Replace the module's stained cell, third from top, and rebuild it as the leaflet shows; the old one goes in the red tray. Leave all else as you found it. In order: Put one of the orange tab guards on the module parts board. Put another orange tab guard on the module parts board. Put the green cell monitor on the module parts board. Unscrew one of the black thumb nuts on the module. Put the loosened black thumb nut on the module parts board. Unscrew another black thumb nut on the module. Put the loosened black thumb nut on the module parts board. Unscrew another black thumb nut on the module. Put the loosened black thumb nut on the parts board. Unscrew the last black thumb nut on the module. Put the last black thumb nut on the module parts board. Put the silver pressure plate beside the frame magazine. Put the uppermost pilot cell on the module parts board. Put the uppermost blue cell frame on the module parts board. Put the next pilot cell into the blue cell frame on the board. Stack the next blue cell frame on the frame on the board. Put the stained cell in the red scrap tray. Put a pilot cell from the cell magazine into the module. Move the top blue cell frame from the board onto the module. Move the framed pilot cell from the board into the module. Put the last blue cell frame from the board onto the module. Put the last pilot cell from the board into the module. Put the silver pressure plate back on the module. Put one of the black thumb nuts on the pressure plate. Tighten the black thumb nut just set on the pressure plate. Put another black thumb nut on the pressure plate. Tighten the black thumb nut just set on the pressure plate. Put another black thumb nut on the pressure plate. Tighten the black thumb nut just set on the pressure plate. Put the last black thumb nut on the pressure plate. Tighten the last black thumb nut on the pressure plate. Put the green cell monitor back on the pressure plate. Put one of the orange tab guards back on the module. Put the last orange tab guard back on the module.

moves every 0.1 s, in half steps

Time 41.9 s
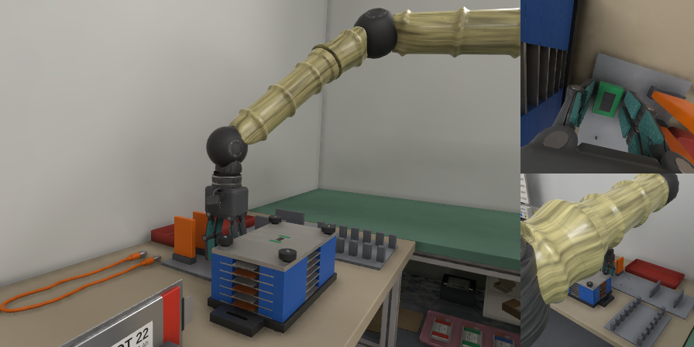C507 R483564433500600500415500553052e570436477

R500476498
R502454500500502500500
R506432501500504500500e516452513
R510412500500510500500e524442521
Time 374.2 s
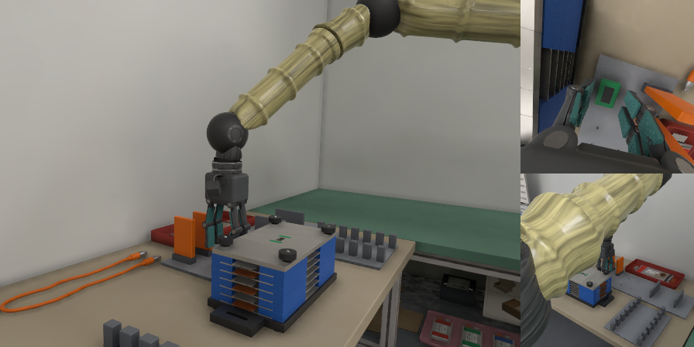C507 R483557432500600500415500553052e569426472

R500534500
R500528500
R500518500
R500508498
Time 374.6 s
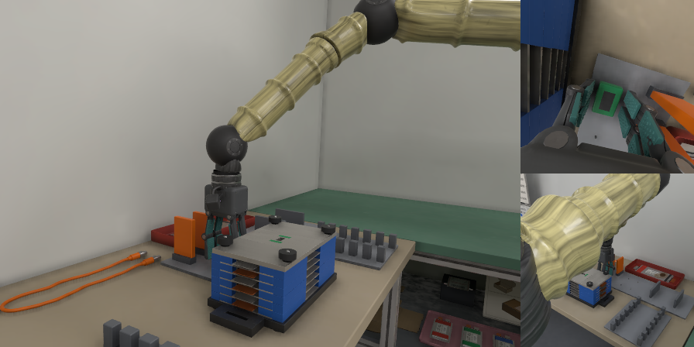C507 R482563432500600500415500553052e567430471

hold
hold
R500498500500500500480
hold
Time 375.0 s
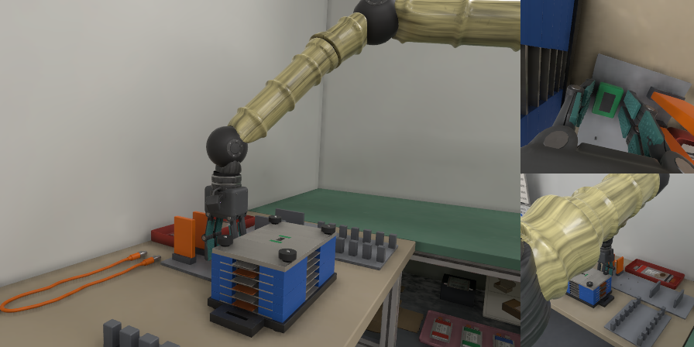C507 R482564432500600500415500553049e567430471

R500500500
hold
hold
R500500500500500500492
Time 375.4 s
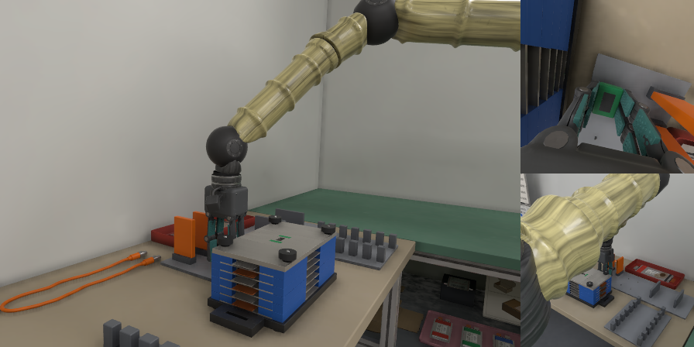C507 R482564432500600500415500553037e567430471

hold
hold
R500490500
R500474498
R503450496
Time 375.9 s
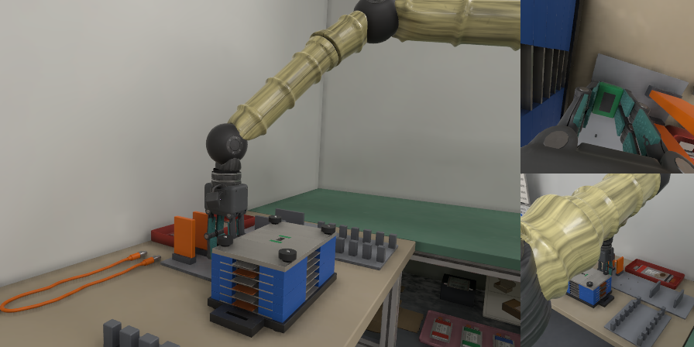C507 R482562432500600500415500553037e568428471

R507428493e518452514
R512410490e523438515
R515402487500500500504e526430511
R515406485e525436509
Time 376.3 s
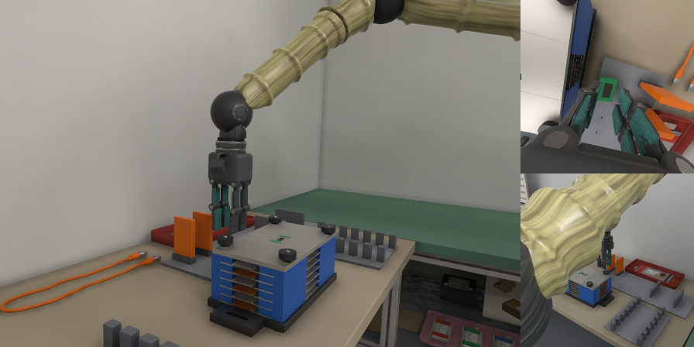C507 R484546431499600500415499553031e573414473

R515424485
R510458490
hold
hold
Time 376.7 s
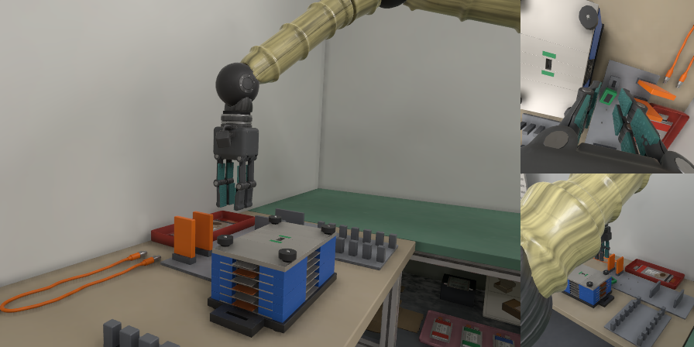C507 R487533428499600501415499553032e576407474

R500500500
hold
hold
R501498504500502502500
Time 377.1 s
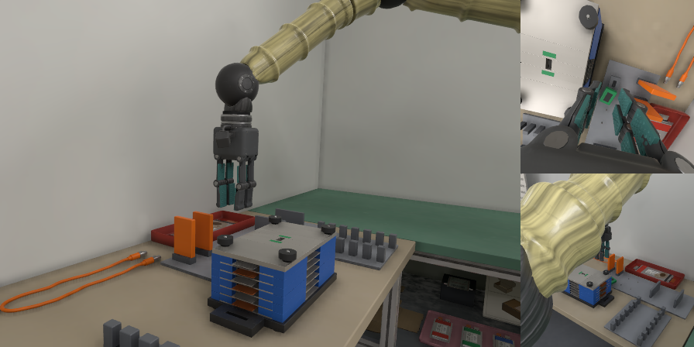C507 R487533428499600500415499553032e576407474

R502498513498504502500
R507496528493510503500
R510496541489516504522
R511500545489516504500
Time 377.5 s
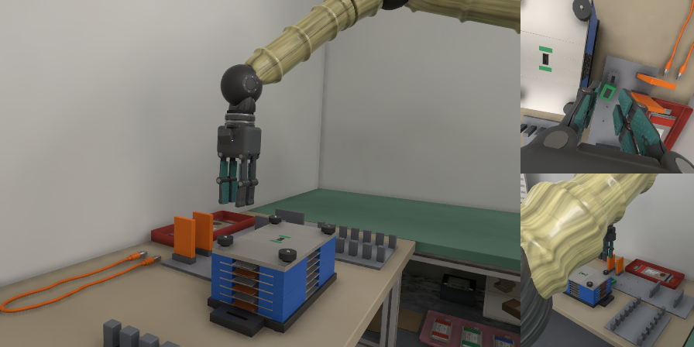C507 R488532433498600497418500557033e579406480

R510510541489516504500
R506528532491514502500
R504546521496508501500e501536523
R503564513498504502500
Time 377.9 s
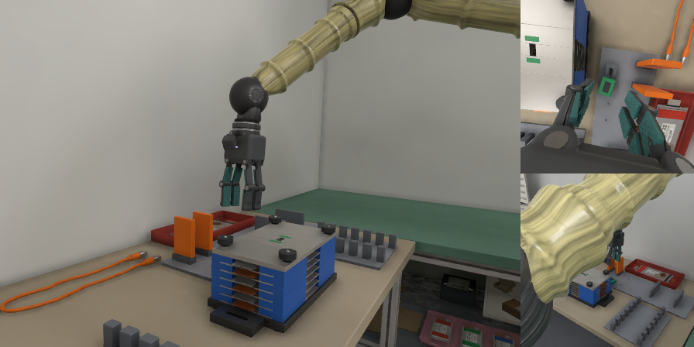C507 R490538441495599490425502566054e582411487

R503574507
R502568502
R502556500500502500500
R500538500
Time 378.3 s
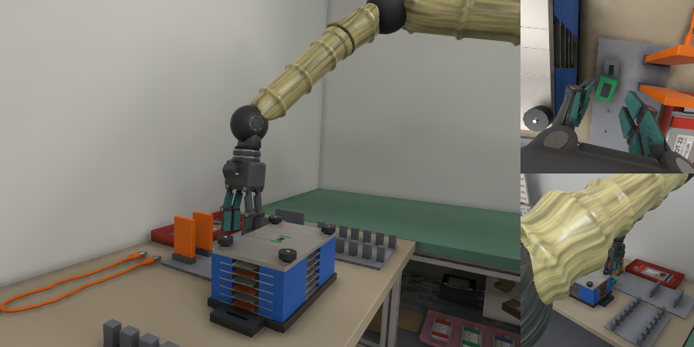C507 R490552443494599489426503567054e579420487

R502524500
R500510500
hold
hold
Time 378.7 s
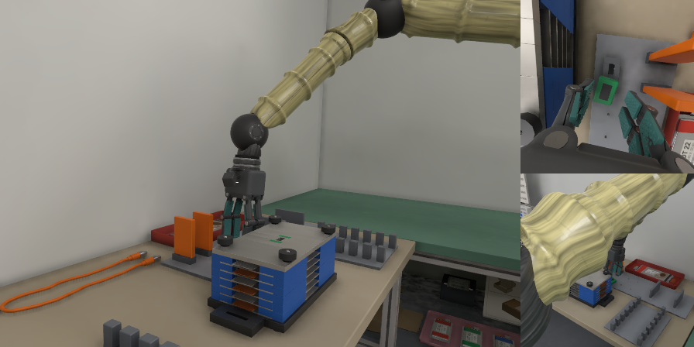C507 R490556443494599489426503567054e578422486

hold
hold
R503508496500500502500
R504516493499502504500e498506500
R502528490e493518496
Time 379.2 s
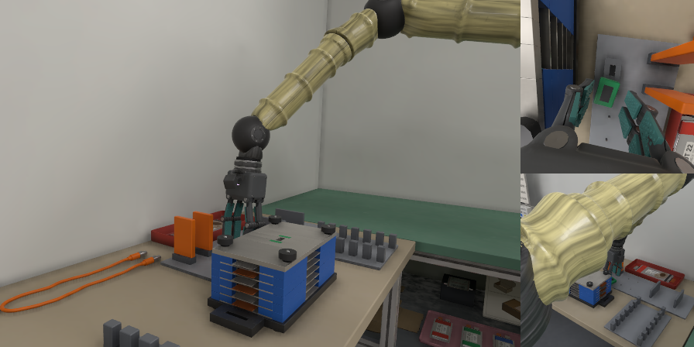C507 R490558442493599489427502568054e578422486

R497534493e489522492
R497528495e489520492
R499516496502500500500e495514497
R500508498e498504498
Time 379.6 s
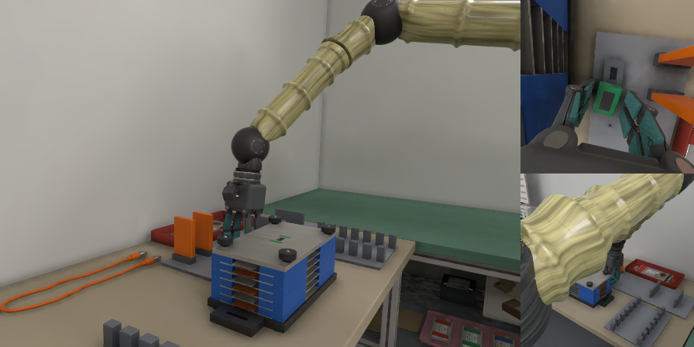C507 R490563441492599490427502568054e576426485

hold
hold
R500500500500500500478
hold
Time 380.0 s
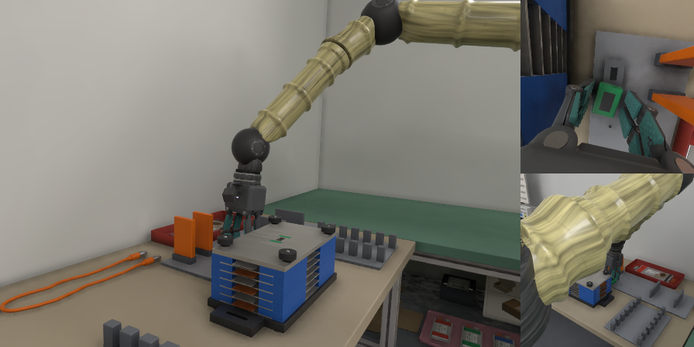C507 R490564441492599490427501568054e576427484

hold
hold
hold
hold
R502488498500500500492
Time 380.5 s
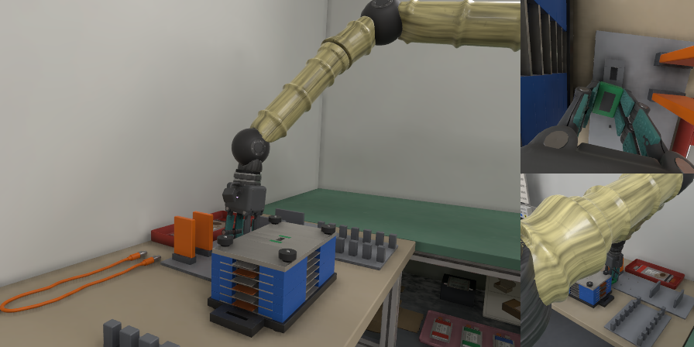C507 R490564441492599490427501568037e576427485

R502474498
R500450498
R501430496
R501410494e524444511
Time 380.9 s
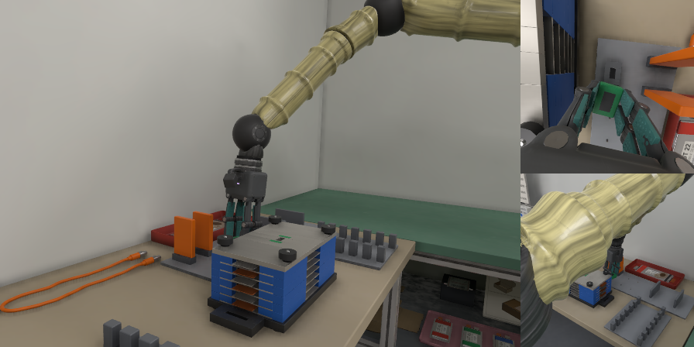C507 R490554441492599490427501568037e578419485

R506402491500498498500e528442512
R506404491e527442508
R506414489500498498500e524448505
R509436486500496498500
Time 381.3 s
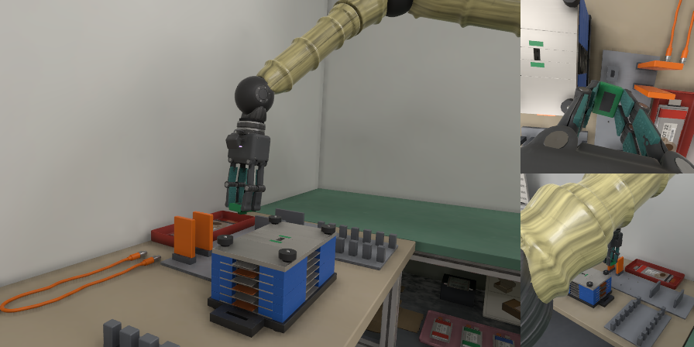C507 R491536439492599490426501567037e584406487

R515456477502494498500
R522478462502494498500
R531498447505492497500
R540514435505488497500
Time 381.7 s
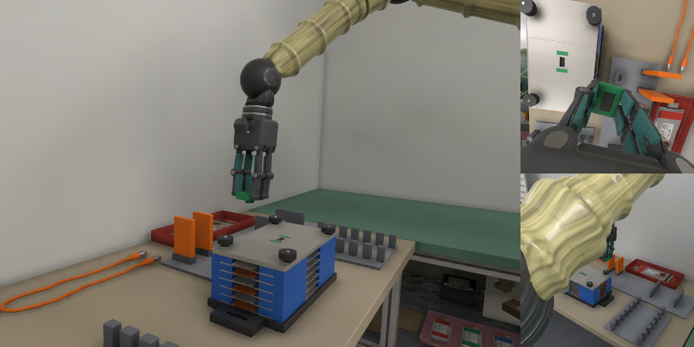C507 R496528431494599492423500563037e584400483

R546522424505484495500e480488459
R548524426505484495500e478492457
R544522434505488497500e480490457
R533516448504490499500e483492464
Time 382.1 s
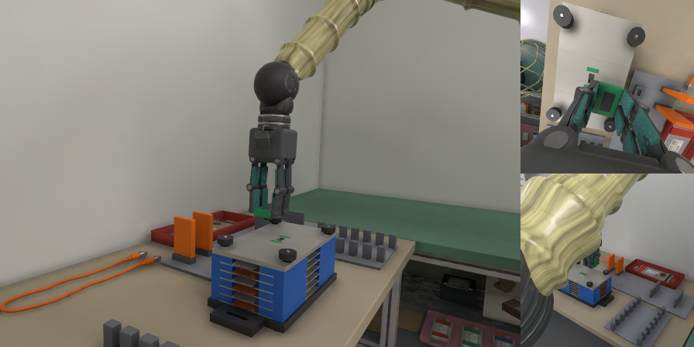C507 R505533417497600495417500556037e580397474

R525512458502492498500e486496471
R518508471502494498500e491498482
R512504482e494500489
Re499500496
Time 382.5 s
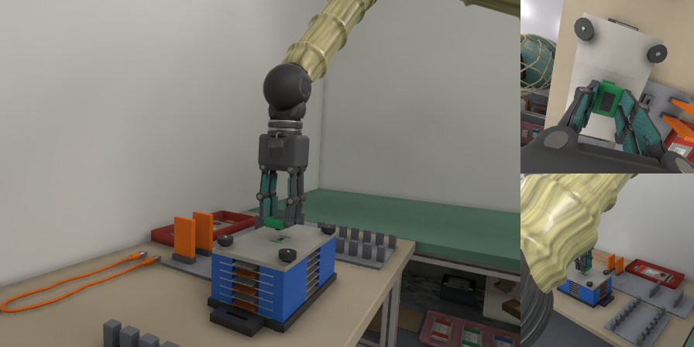C507 R510535409498600498414499551037e578396469

hold
R500500500
hold
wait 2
R500506498500500498500
